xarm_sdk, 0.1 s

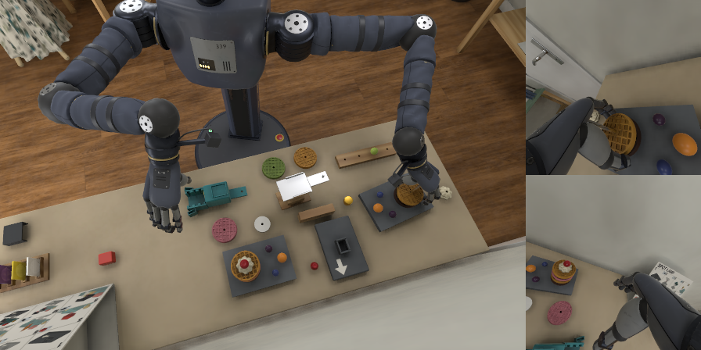R 568 10 261, 0 0 -100, 100 0 0, 96, tips 15 -12 123, 21 106 124, 4 106 125, -13 107 122, -28 104 102. L 393 627 55, 0 0 -100, -43 -91 0, 76, tips 16 -1 125, 24 -92 125, 7 -92 125, -10 -43 56, -22 -42 51. Camera 746 233 932, -37 -6 -92, -13 99 -2
right.set_servo_cartesian([567.9, 9.7, 260.9, -180.0, 0.0, 90.0])
right.set_gripper_position(850)
right.move_thumb(14.9, -11.9, 123.1)
right.move_index(21.1, 105.6, 124.2)
right.move_middle(3.9, 106.2, 125.3)
right.move_ring(-12.6, 106.7, 121.6)
right.move_little(-28.2, 104.3, 102.2)
left.set_servo_cartesian([392.6, 627.3, 54.6, 179.9, 0.0, -25.2])
left.set_gripper_position(674)
left.move_thumb(15.5, -1.0, 124.7)
left.move_index(24.5, -92.0, 125.4)
left.move_middle(6.5, -92.2, 125.4)
left.move_ring(-10.0, -42.9, 56.2)
left.move_little(-21.7, -41.6, 51.0)

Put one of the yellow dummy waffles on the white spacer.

right.set_servo_cartesian([567.9, 9.8, 260.9, -180.0, 0.0, 90.0])
left.set_servo_cartesian([392.7, 627.2, 54.7, 179.9, 0.0, -25.2])
left.set_gripper_position(788)
left.move_thumb(15.5, 7.0, 124.7)
left.move_index(24.5, -101.0, 125.4)
left.move_middle(6.5, -101.2, 125.5)
left.move_ring(-9.9, -41.9, 58.2)
left.move_little(-21.7, -41.5, 54.0)
